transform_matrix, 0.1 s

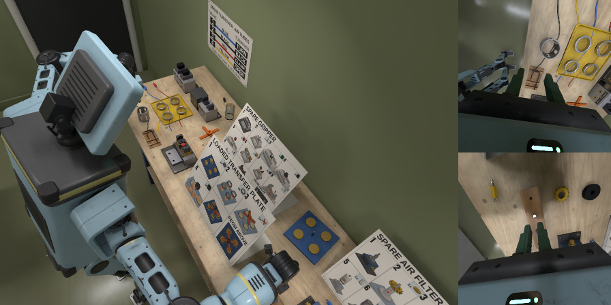R 304 -661 90, 1 0 -100, 98 -22 1, 13. L 401 325 172, 1 0 -100, 98 -21 1, 41. Base. Camera -39 -719 1170, 45 42 -79, 73 -68 6
right matrix: 0.215 0.976 0.008 0.304 0.977 -0.215 0.001 -0.661 0.003 0.008 -1.000 0.090; gripper: 0.013
left matrix: 0.212 0.977 0.007 0.401 0.977 -0.212 -0.005 0.325 -0.003 0.008 -1.000 0.172; gripper: 0.041
base: 0.000 0.000 0.000

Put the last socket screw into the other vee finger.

right matrix: 0.216 0.976 0.010 0.304 0.976 -0.216 -0.001 -0.661 0.002 0.010 -1.000 0.086
left matrix: 0.212 0.977 0.007 0.401 0.977 -0.212 -0.007 0.325 -0.006 0.008 -1.000 0.172
